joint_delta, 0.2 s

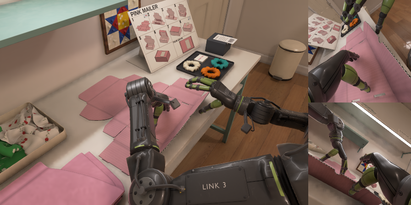R joints -8 19 -39 126 -62 -33 65, 431 -46 93, 83 20 -52, 51 12 85, 96, tips 15 -12 123, 21 106 124, 4 106 125, -13 107 122, -28 104 102. L joints 52 28 -53 86 76 -69 -34, 506 60 25, 0 -2 -100, -24 97 -2, 96, tips 15 12 123, 21 -106 124, 5 -105 126, -12 -106 122, -28 -104 102. Torso joints 340. Base. Camera 135 528 596, 50 -58 -64, -76 -65 0

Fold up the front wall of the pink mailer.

R501496503507513478484500t500500501i500500500m500500500r500500500l500500500 L534458502399531482417499t500500500i500500500m499499499r500500500l500500500 B500500500
